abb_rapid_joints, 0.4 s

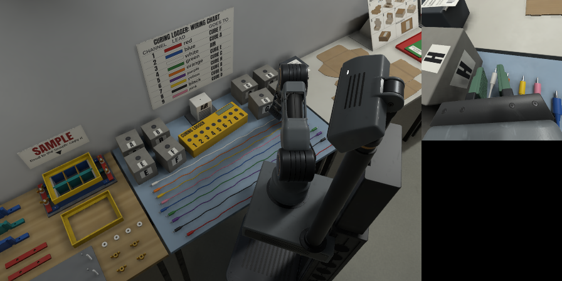R joints 73 57 106 -137 47 -13, 132 -551 45, -27 -82 -50, -95 31 0, 22. Torso joints 549. Base. Camera 79 667 1242, 24 -57 -78, -94 -34 -4
MoveAbsJ [72.7,57.5,105.9,-136.8,47.2,-13.1], vmax, fine, tool0;
g_MoveTo 22.3;
Set_torso [548.5];
Set_base [0.0,0.0,0.0];

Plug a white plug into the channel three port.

MoveAbsJ [72.8,58.2,105.3,-137.1,47.3,-12.9], vmax, fine, tool0;
Set_base [0.2,0.0,0.0];
